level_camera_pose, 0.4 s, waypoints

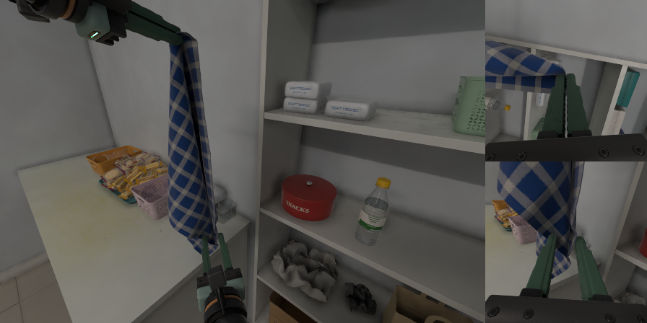R -69 358 352, -25 -1 97, 97 -1 25, 26. L -118 -58 398, 49 18 85, -12 -96 26, 2. Head -5 24. Camera 1336, 0 41 91, 100 0 0
R483589338475499597597499525026 L471486349549518585488404526002 E500500

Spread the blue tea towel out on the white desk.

R483590338475499597597499525019 L471486349549518585488404526005 E500501
